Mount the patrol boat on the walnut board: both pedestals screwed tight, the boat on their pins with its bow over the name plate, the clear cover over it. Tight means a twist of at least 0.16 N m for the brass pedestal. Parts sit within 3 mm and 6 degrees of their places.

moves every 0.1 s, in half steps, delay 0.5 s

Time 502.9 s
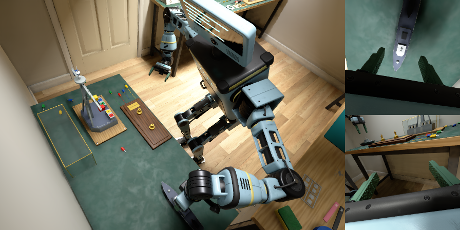C553 R513726493468500405405499532108e526652567 L546693289500600500425500434074e623646295

L500550500
L500546500
L502542500
L502532500
L500522500
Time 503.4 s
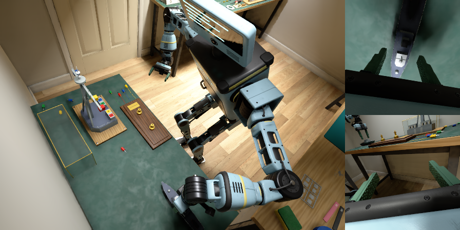C553 R513726493468500405405499532108e526652567 L547706289500600500425501434067e623649296

L500512500
hold
hold
L500498500500500500494
hold
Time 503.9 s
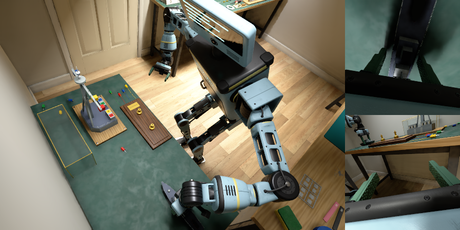C553 R513726493468500405405499532108e526652567 L547718289501600500425501434067e623653296

L498500500500500500494
L500500500500500500494
hold
L500500500500500500494
hold
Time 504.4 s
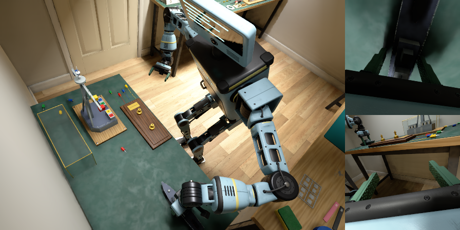C553 R513726493468500405405499532108e526652567 L547720289500600500425501434066e623653296

L500500500500500500494
hold
L500500500500500500494
hold
L500500500500500500494
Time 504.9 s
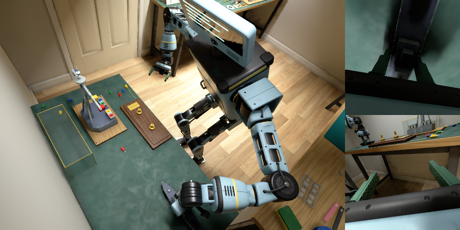C553 R513726493468500405405499532108e526652567 L547720289500600500425500434049e623653296

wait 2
L500490500
L500476500
L500462502
L499452504
L496448509
L493450517
L486458530e488486498
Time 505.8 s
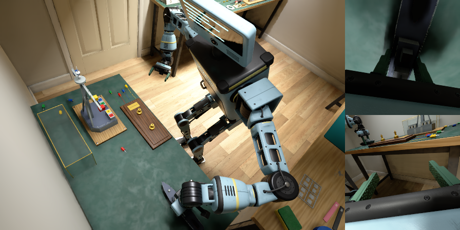C553 R513726493468500405405499532108e526652567 L547718289500600500425500434045e623653296

L482468541
L478476551
L477480557
L477482557
L477482557
